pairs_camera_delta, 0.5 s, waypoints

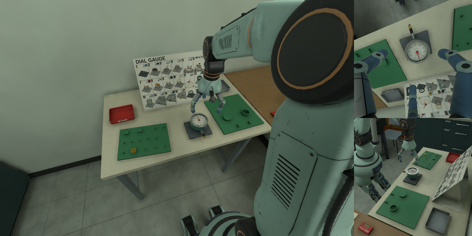R 129 -58 639, 1 65 76, -85 -40 35, 111, tips 0 -64 147, 55 32 147, -55 32 147. Base. Head -17 50. Camera 649, 0 -64 -77

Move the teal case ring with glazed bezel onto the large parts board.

position x=-14 y=+56 z=+79 rotation rx=+0.4 ry=+0.8 rz=+1.8 grip=+1 thumb thumb_x=+0 thumb_y=+0 thumb_z=+0 index index_x=+0 index_y=+0 index_z=+0 middle middle_x=+0 middle_y=+0 middle_z=+0 | base forward=+0 left=+0 turn_left=+0.0
